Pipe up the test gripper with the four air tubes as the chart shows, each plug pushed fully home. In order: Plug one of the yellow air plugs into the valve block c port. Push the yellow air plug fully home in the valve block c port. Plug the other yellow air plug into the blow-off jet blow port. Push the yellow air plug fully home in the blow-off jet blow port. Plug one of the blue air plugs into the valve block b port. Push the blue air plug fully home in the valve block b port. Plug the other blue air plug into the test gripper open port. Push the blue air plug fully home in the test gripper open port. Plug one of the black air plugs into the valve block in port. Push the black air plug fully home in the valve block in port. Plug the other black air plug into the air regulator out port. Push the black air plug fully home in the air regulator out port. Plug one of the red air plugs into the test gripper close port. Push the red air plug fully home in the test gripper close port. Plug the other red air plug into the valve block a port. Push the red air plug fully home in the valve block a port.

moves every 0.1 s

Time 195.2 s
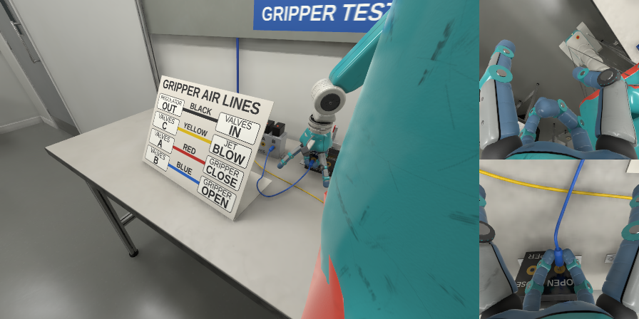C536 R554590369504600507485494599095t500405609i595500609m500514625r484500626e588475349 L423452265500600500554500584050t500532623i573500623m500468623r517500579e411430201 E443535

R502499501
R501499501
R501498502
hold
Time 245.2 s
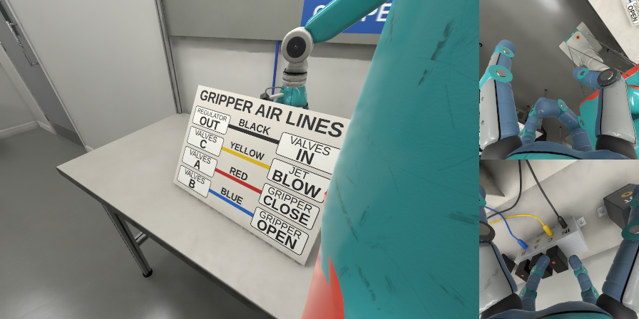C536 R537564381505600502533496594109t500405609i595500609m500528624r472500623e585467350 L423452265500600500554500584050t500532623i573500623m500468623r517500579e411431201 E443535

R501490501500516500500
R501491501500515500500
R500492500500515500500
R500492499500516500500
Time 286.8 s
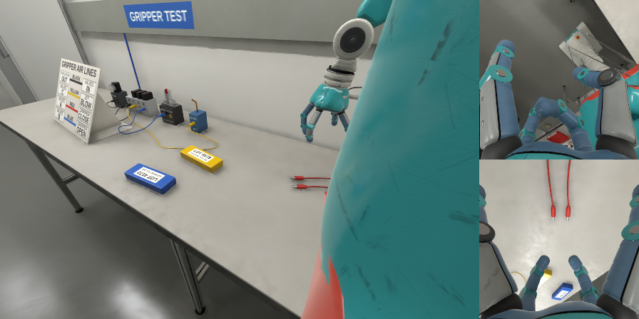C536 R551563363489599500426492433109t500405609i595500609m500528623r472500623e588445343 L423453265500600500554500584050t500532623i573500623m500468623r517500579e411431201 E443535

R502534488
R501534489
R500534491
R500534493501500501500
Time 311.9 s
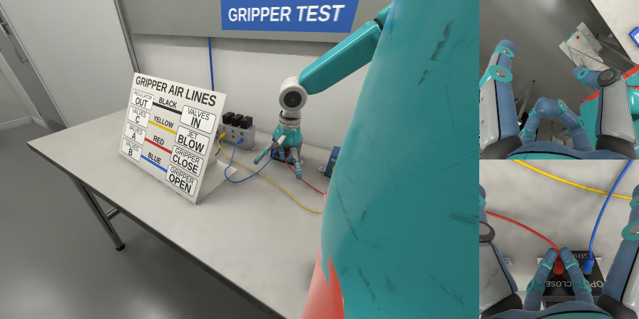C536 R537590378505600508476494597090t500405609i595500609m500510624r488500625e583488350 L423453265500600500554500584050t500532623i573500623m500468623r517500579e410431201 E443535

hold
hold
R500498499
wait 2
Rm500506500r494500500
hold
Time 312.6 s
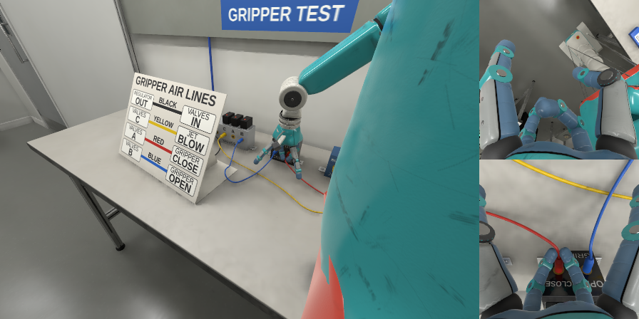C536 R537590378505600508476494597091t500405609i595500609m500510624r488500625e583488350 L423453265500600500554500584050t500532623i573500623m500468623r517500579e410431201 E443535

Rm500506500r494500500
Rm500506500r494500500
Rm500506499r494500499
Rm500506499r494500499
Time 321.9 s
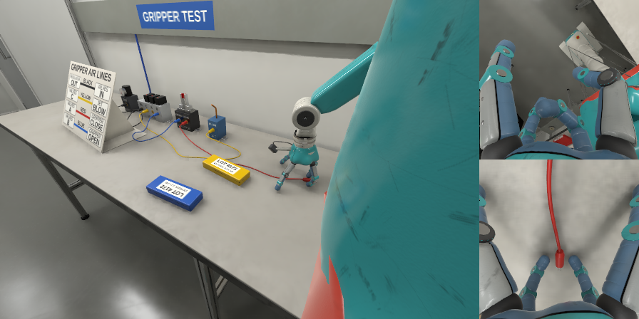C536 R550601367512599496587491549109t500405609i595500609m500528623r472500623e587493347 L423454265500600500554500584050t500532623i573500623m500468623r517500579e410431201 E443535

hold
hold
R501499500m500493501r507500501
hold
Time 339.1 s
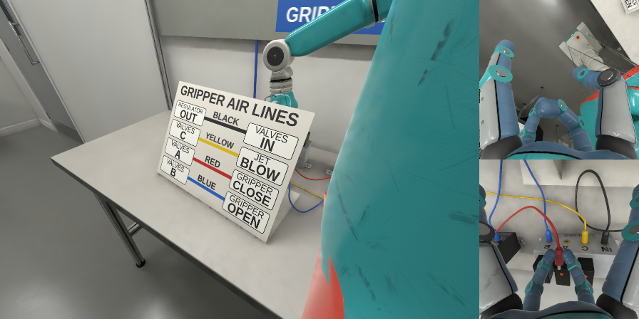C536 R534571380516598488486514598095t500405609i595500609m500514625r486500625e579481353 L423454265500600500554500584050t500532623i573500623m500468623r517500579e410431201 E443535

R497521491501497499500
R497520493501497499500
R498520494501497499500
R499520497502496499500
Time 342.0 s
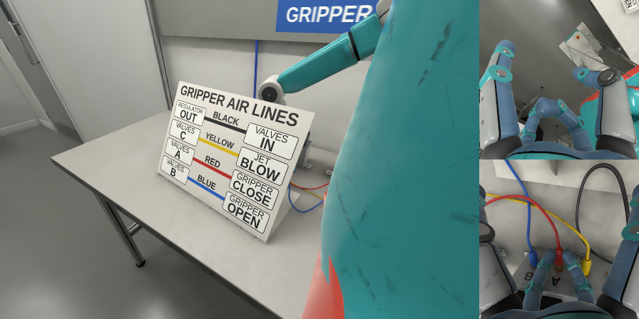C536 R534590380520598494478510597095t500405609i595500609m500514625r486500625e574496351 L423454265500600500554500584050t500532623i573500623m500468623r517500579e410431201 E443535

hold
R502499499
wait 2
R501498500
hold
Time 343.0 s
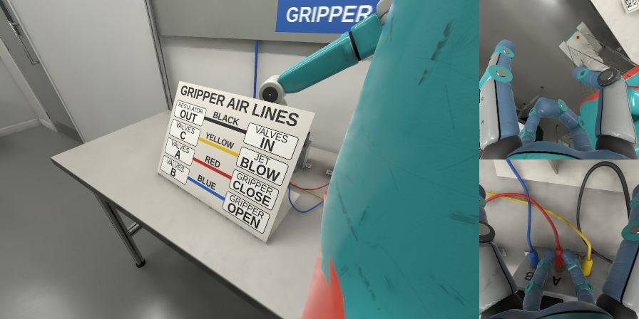C536 R535590380520598494478510597095t500405609i595500609m500514625r486500625e574496351 L423454265500600500554500584050t500532623i573500623m500468623r517500579e410431201 E443535

R501497501
hold
R502498501
hold
hold
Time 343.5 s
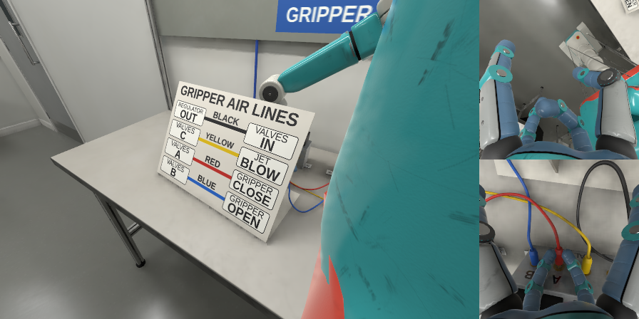C536 R535590380520598494478510597095t500405609i595500609m500514625r486500625e574496351 L423454265500600500554500584050t500532623i573500623m500468623r517500579e410431201 E443535

hold
R502499502
R502499503
R503499503
R503499503
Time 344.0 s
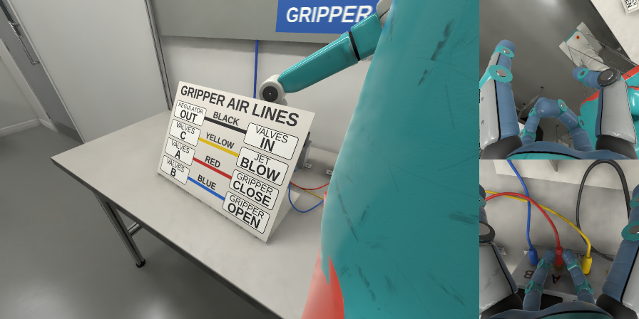C536 R535590381520598494478510597095t500405609i595500609m500514625r486500624e574496352 L423454265500600500554500584050t500532623i573500623m500468623r517500579e410431201 E443535

R504498504
hold
hold
hold
R502498501
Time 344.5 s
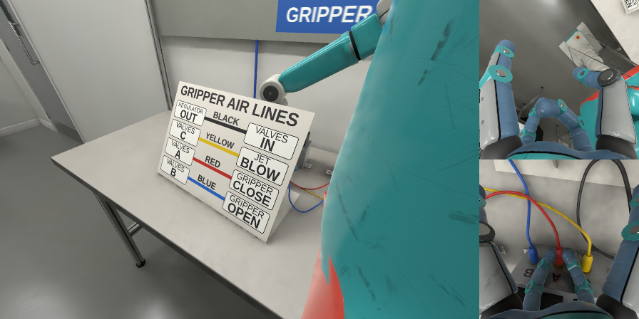C536 R535590382520598494478510597095t500405609i595500609m500514625r486500624e574496352 L423454265500600500554500584050t500532623i573500623m500468623r517500579e410431201 E443535

R501498499
hold
hold
hold
Rm500506500r494500500
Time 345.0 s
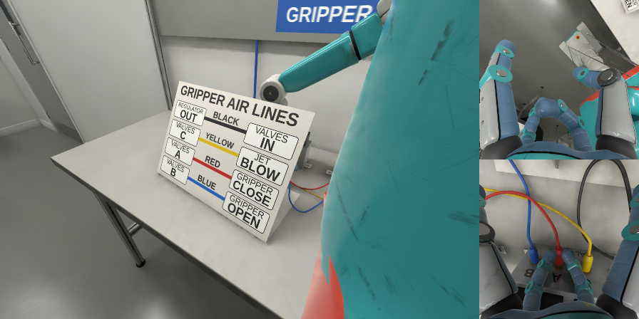C536 R535590381520598494478510597095t500405609i595500609m500514625r486500625e574496351 L423454265500600500554500584050t500532623i573500623m500468623r517500579e410431201 E443535

hold
Rm500506500r494500500
R500499500m500506499r493500500
Rm500505500r496500500
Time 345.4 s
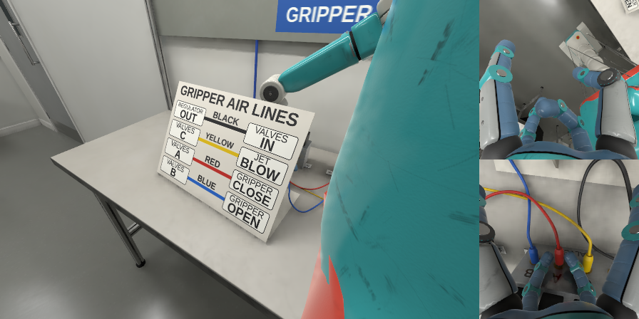C536 R535590381520598494478510597101t500405609i595500609m500520624r479500624e574496351 L423454265500600500554500584050t500532623i573500623m500468623r517500579e410431201 E443535

Rm500505500
Rm500506500r500500499
R501498500m500506501r501500500
Rm500505501
Rm500503501
R501498501500500500500m500500501
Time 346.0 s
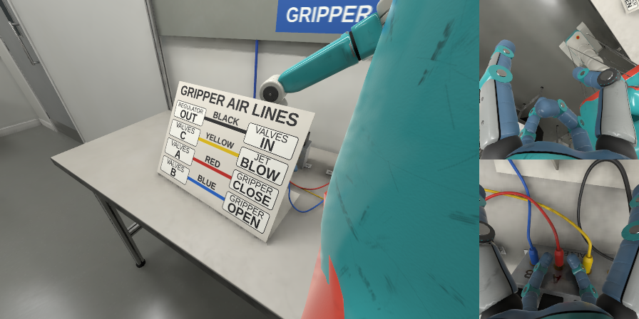C536 R535590381520598494478510597105t500405609i595500609m500525625r478500624e574496351 L423454265500600500554500584050t500532623i573500623m500468623r517500579e410431201 E443535

Rm500497501
Rm500495500
R500499498m500493499
R498500495501500500500m500494498
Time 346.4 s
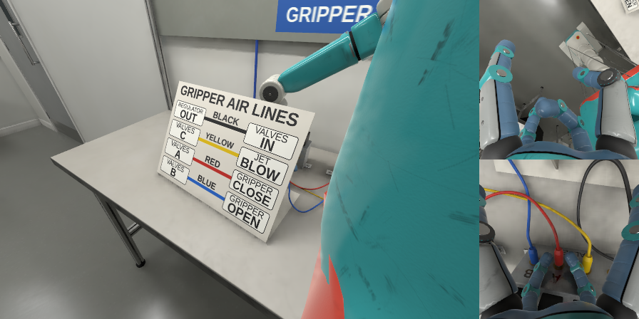C536 R535590381520598495478510597100t500405609i595500609m500519625r478500624e574496351 L423454265500600500554500584050t500532623i573500623m500468623r517500579e410431201 E443535

R497501492m500500499r499500500
R497501493m500504499r499500499
R498500496
R499499498r499500499
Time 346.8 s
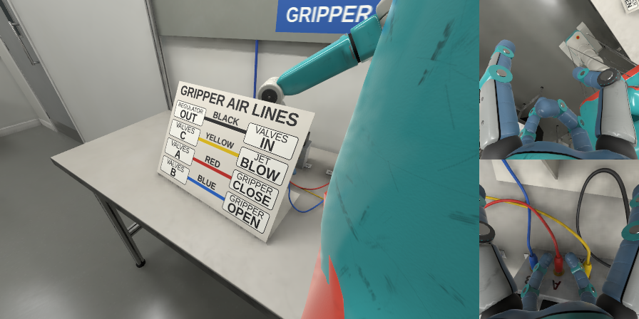C536 R534591379520598495478509597102t500405609i595500609m500521623r478500623e574496351 L423454265500600500554500584050t500532623i573500623m500468623r517500579e410431201 E443535

Rm500502500
hold
Rm500493501r506500501
Rm500494501
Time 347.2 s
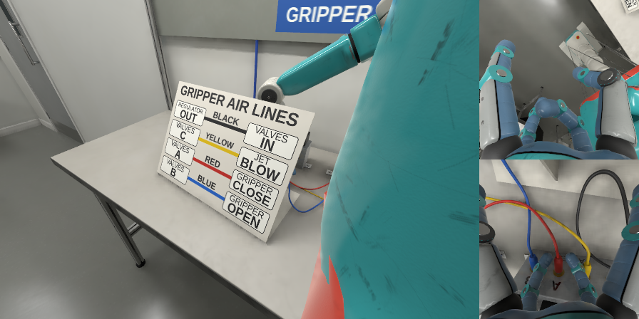C536 R534591379520598495478509597101t500405609i595500609m500520624r479500624e574497351 L423454265500600500554500584050t500532623i573500623m500468623r517500579e410431201 E443535

Rm500494501r506500501
Rm500494500r506500500
Rm500494500r506500500
Rm500493499r507500500
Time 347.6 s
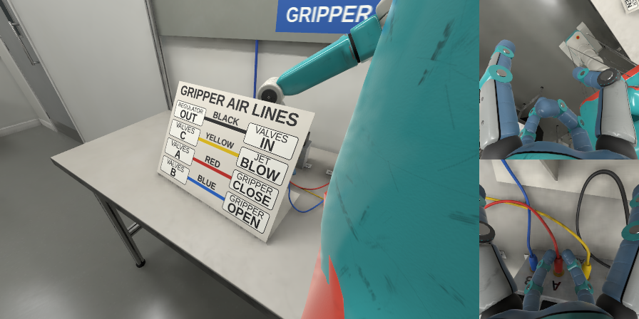C536 R534591379520598495478509597094t500405609i595500609m500514625r486500625e574497351 L423454265500600500554500584050t500532623i573500623m500468623r517500579e410431201 E443535

Rm500492498r507500499
Rr507500498
Rm500496499
hold
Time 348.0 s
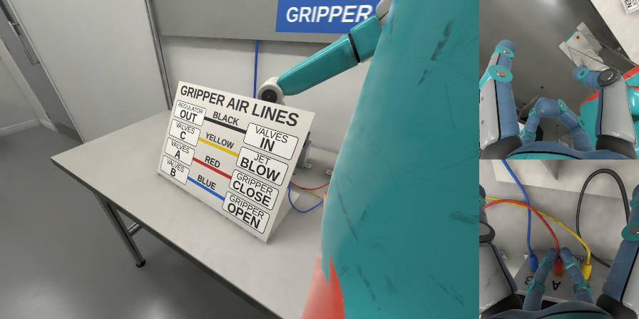C536 R534591379520598495478509597090t500405609i595500609m500510624r489500625e574497351 L423454265500600500554500584050t500532623i573500623m500468623r517500579e410431201 E443535

hold
hold
hold
hold
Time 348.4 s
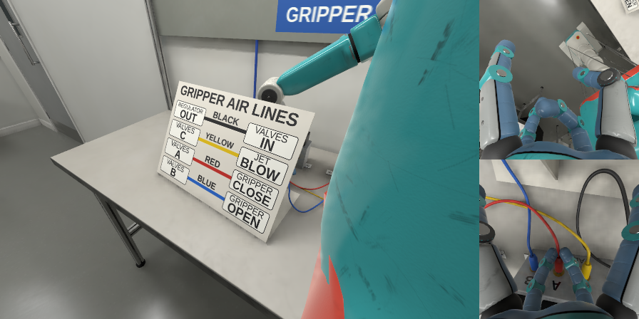C536 R534591379520598495478509597090t500405609i595500609m500509624r489500625e574497351 L423454265500600500554500584050t500532623i573500623m500468623r517500579e410431201 E443535

hold
hold
hold
hold
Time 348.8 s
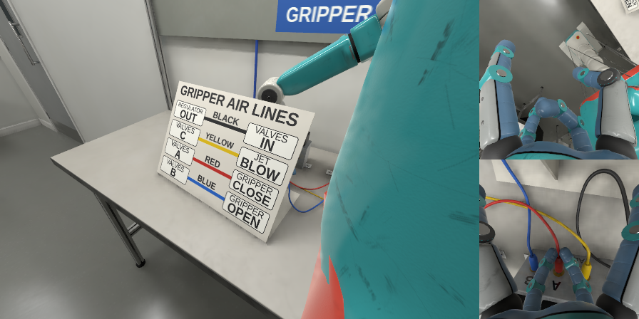C536 R534591379520598495478509597090t500405609i595500609m500509624r489500625e574497351 L423454265500600500554500584050t500532623i573500623m500468623r517500579e410431201 E443535

hold
hold
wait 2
R501498501
R502499503
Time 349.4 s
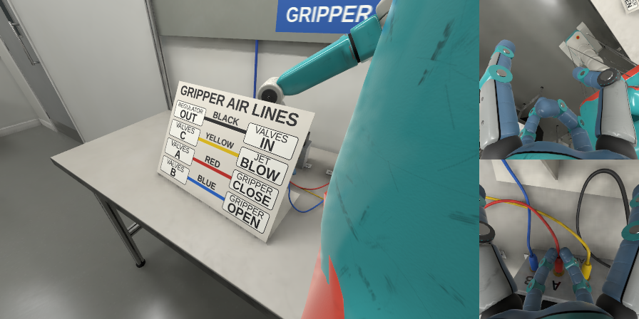C536 R534591379520598495478509597090t500405609i595500609m500509624r489500625e574497351 L423454265500600500554500584050t500532623i573500623m500468623r517500579e410431201 E443535

R503499503
R504498504501500499500m500497499r506500498
R505498505m500495498r509500496
R505498506m500494497r511500495
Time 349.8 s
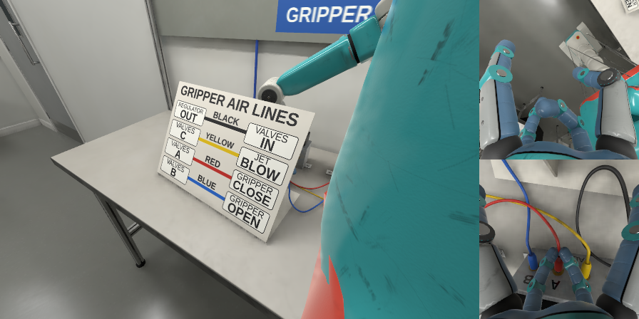C536 R534591380520598495477509597089t500405609i595500609m500508624r491500625e574497351 L423454265500600500554500584050t500532623i573500623m500468623r517500579e410431201 E443535

R506498507m500493496r513500493
R507498508m500492496
R507498508m500491495r513500493
R508498509
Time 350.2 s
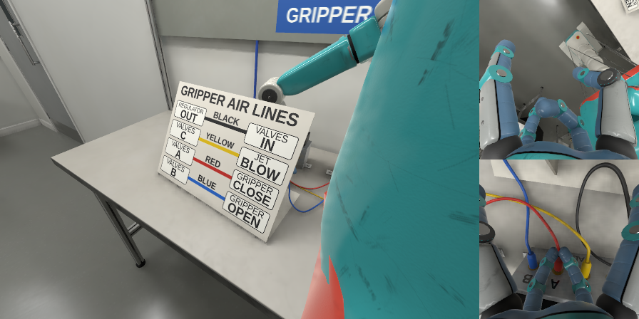C535 R534591380520598495477510597088t500405609i595500609m500508623r491500624e574497352 L423454265500600500554500584050t500532623i573500623m500468623r517500579e410431201 E443535

R509498510
R509498510
R510498511
R510498512m500499500r503500499
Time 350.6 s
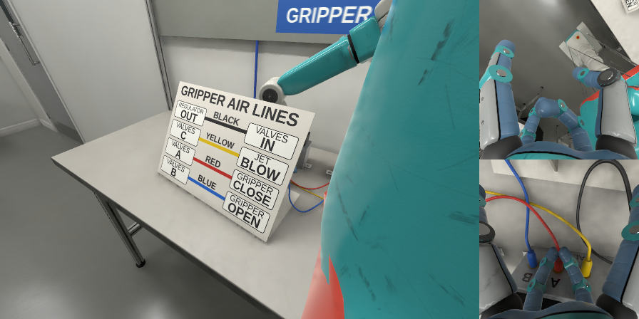C535 R535591381520598495477510597088t500405609i595500609m500507623r491500624e574497352 L423454265500600500554500584050t500532623i573500623m500468623r517500579e411431201 E443535

Rr504500498
Rm500498500r506500497
Rm500497499r508500496
Rm500496498r509500495
hold
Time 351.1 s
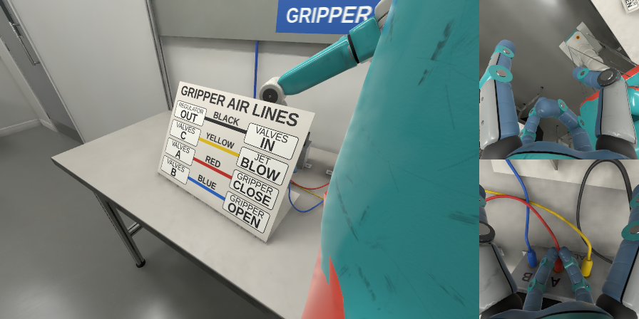C535 R535591382520598494477510597088t500405609i595500609m500507624r491500624e574497352 L423454265500600500554500584050t500532623i573500623m500468623r517500579e411431202 E443535

hold
R507498508
R506498506
R505498503
R503498501
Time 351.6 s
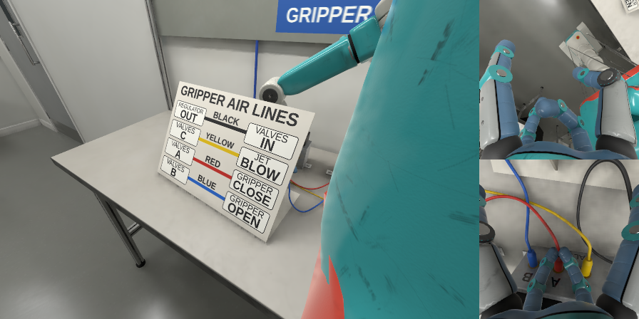C535 R535591381520598495477510597089t500405609i595500609m500508624r491500624e574497351 L423454265500600500554500584050t500532623i573500623m500468623r517500579e410431201 E443535

R501498499m500499500r503500499
R500498498m500498499r505500498
R499498496m500496498r507500496
R499498495m500495497r506500497
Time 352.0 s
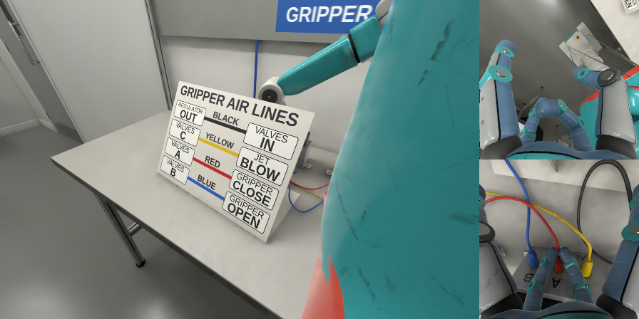C536 R535591380521598496478509597089t500405609i595500609m500508624r491500625e574497351 L423454265500600500554500584050t500532623i573500623m500468623r517500579e410431201 E443535

R499498496m500496498r504500498
Rm500498499r503500499
hold
hold
R500498498
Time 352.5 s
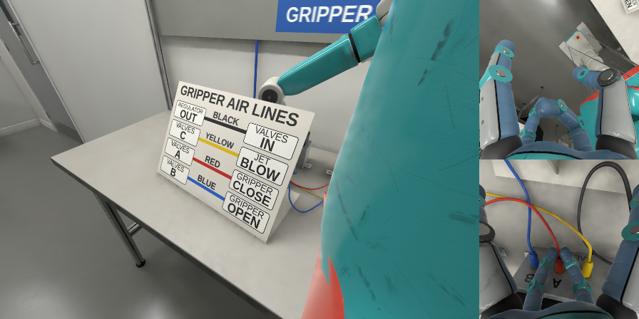C536 R535591380521598496478509597090t500405609i595500609m500510624r489500625e574497351 L423454265500600500554500584050t500532623i573500623m500468623r517500579e410431201 E443535

R500498500m500497499
hold
hold
hold
Rm500506500r494500500
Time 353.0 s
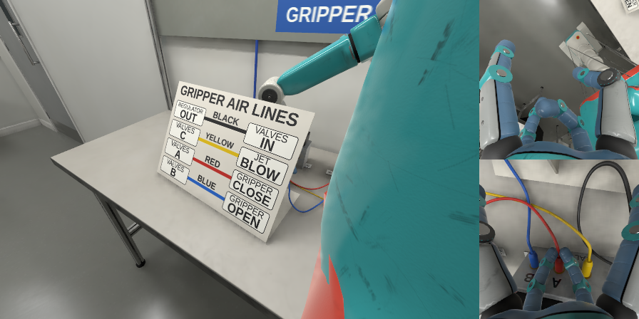C536 R535591380521598496478509597090t500405609i595500609m500509624r489500625e574497351 L423454265500600500554500584050t500532623i573500623m500468623r517500579e410431201 E443535

hold
Rm500506500r494500500
Rm500506500r494500500
Rm500506500r494500500
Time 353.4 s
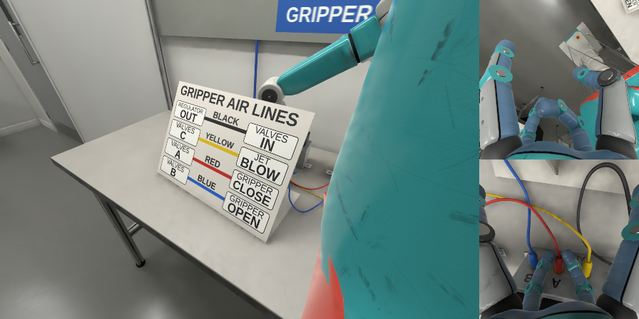C536 R534591380521598496478509597096t500405609i595500609m500516624r483500625e574497351 L423454265500600500554500584050t500532623i573500623m500468623r517500579e410431201 E443535

Rm500506499r494500499
Rm500506499r494500499
Rr497500499
Rr498500499
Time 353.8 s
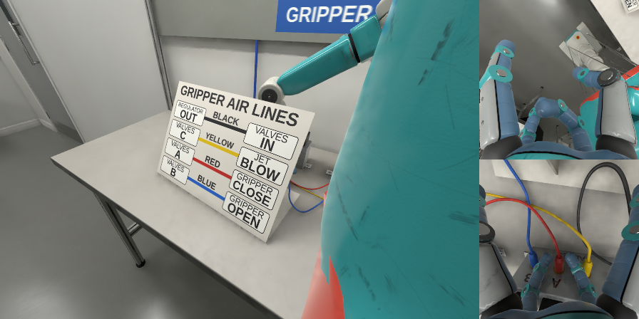C536 R534591380521598496478509597103t500405609i595500609m500522623r477500624e574497351 L423454265500600500554500584050t500532623i573500623m500468623r517500579e410431201 E443535

hold
hold
R500494498
R499489496499500501500
